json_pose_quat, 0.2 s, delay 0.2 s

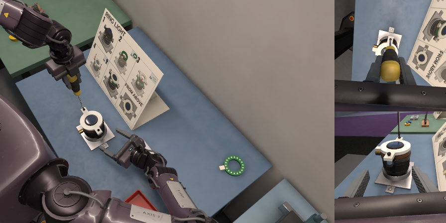R 328 -37 973, -8 97 -22, 100 8 0, 80. L 348 130 1156, 0 0 -100, 100 -9 0, 28. Base. Camera 73 -474 1937, 43 32 -85, 64 -77 4
{"right": {"position": [0.328, -0.037, 0.973], "rotation": [0.460, -0.529, -0.573, -0.424], "gripper": 0.080}, "left": {"position": [0.348, 0.130, 1.156], "rotation": [0.000, -0.740, -0.673, 0.001], "gripper": 0.028}, "base": [0.000, 0.000, 0.000]}

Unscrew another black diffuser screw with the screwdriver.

{"right": {"position": [0.329, -0.036, 0.973]}, "left": {"position": [0.348, 0.130, 1.151], "rotation": [0.001, -0.784, -0.621, 0.000], "gripper": 0.000}}
